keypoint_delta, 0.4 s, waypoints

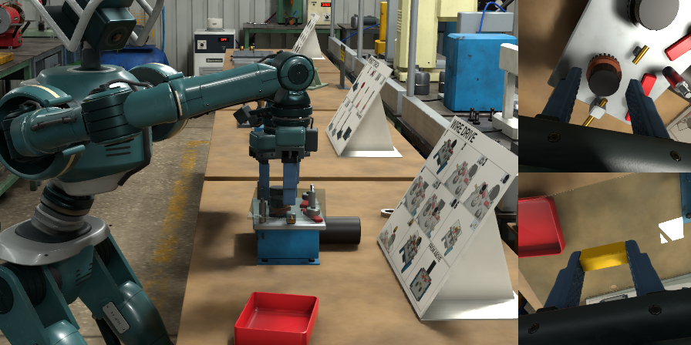R 55 375 1418, 0 100 0, 6 0 100, 43. L 43 432 1644, 0 100 1, 94 0 35, 48. Base. Camera 554, 0 23 97, 100 -1 0

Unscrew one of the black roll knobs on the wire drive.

R500499500500501510499501490 L499512501502500497502500499 B500500500
